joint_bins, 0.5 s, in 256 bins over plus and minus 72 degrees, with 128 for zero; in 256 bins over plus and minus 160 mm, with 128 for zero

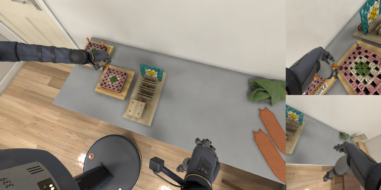R joints 53 74 -51 139 53 -81 61, 432 -263 307, 0 0 -100, 100 0 0, 96, tips 15 -12 123, 21 106 124, 4 106 125, -13 107 122, -28 104 102. L joints 61 67 -92 99 32 -40 68, 544 371 103, 4 1 -100, -99 -10 -4, 15, tips 15 -26 124, 15 -68 125, 7 -44 68, -10 -40 61, -21 -40 55. Torso joints 788. Base. Camera 368 -139 794, 23 27 -93, 67 -74 -5

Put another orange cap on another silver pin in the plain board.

128 128 128 128 128 128 128 255 128 128 128 128 128 128 128 128 128 128 128 128 128 128 128 132 121 131 142 128 108 133 30 128 127 128 128 129 128 128 128 131 128 128 129 128 128 129 128 128 128 128
